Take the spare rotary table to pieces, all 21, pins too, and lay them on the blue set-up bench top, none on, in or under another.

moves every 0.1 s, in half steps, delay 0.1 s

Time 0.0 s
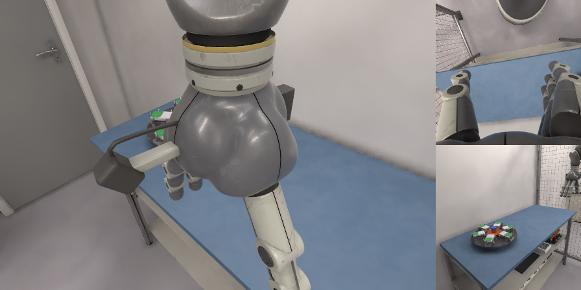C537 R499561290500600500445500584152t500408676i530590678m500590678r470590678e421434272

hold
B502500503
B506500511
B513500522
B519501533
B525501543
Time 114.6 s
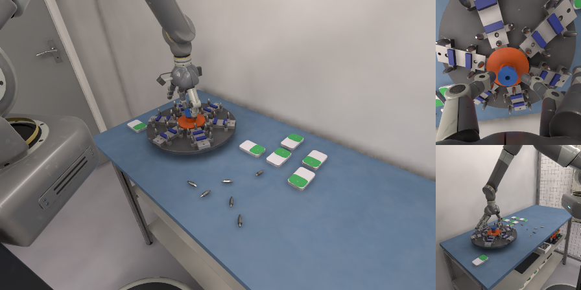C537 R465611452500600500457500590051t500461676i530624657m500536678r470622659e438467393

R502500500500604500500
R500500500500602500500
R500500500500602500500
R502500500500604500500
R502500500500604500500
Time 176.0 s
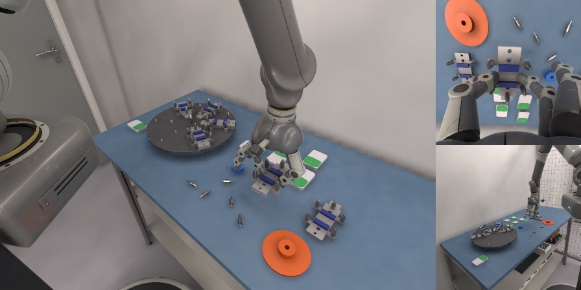C537 R529614360500600500427500569036t500469676i530595676m500528678r470598675e482459344

R504578496e540558511
R500556500e526542509
R498534502e514526508
R498516502
R498508502
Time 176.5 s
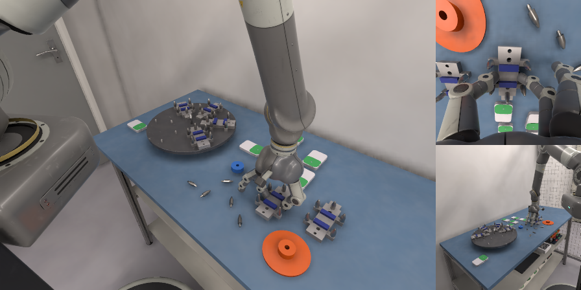C537 R532633358500600500428500569036t500469676i530595676m500528678r470598675e492474346

hold
hold
Rt500512497m500482494r500499500
Rt500504499m500494498
Rt500499500m500501500r500501500
R500494500t500498500m500502500r500501500
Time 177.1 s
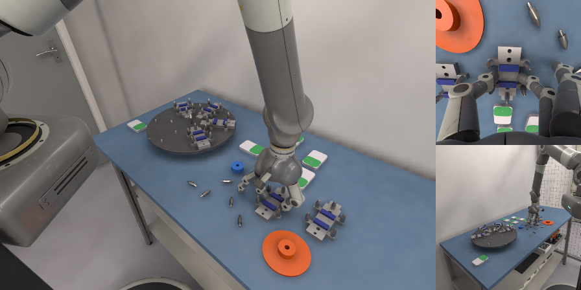C537 R531634359500600500428500569037t500468676i530595676m500529678r470597676e493475346

R500480500t500497500m500503500
R498462500t500496500m500503500
R498438498t500490500i500514493m500511500r500513492
R498420500i500517491r500519488
R490412510500490502500t500493500i500517490r500519487
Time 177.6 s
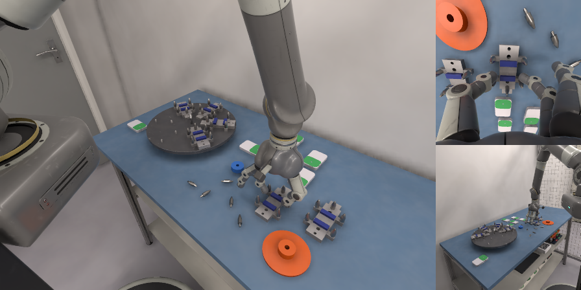C537 R531626359501600500428500569048t500463676i530598675m500535678r470601674e489468345

R477418525500480502500i500516489r500513490
R460444547498472500500i500513490r500509493
R442472568498466500500i500509493
R435492578500464502500r500503497
R435498578500464502500i500502498e469492541
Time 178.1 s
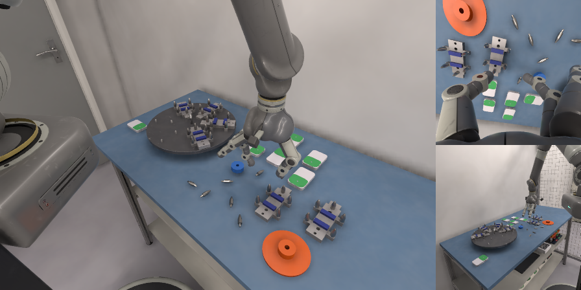C537 R523608369501600500415501553061t500457676i530622659m500542678r470623658e476454346

R435500574500464500500r500501499
R433500576500466500500i500501499
R433500576500466500500i500504497
R435500578500464500500
R435500578500464500500i500502498
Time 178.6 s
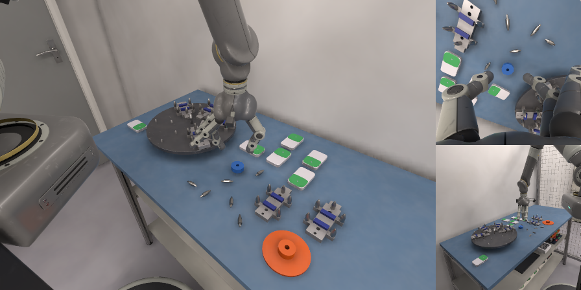C537 R504607390501600500402500520062t500457676i530623658m500542678r470625657e468453357

R435500576500464502500
R435500576500464502500
R437500576500466500500
R438500572500468500500
R440500566500470500500
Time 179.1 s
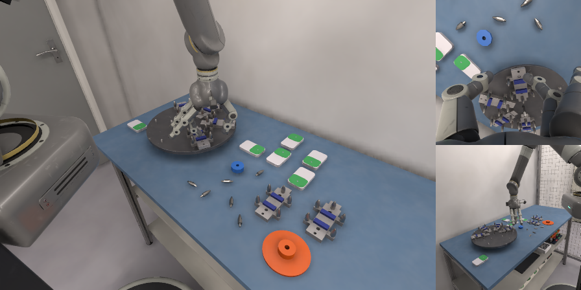C537 R486607412500600500401500485062t500457676i530625656m500542678r470625657e460454367

R454500554502476500500
R469498537502482500500
R485500519500490500500
R494500506
hold
